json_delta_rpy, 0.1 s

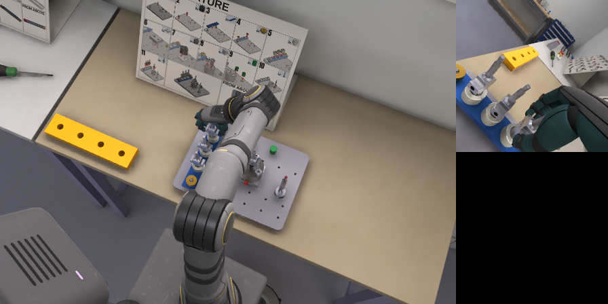R 422 176 97, -1 1 -100, -9 100 1, 29, tips 14 20 105, 18 61 105, 3 61 105. Base. Camera 9 -63 1126, 34 16 -93, 44 -90 1

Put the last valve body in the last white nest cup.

{"arm": {"position": {"x": 0.1, "y": 0.1, "z": -0.6}, "grip": 0.17}}
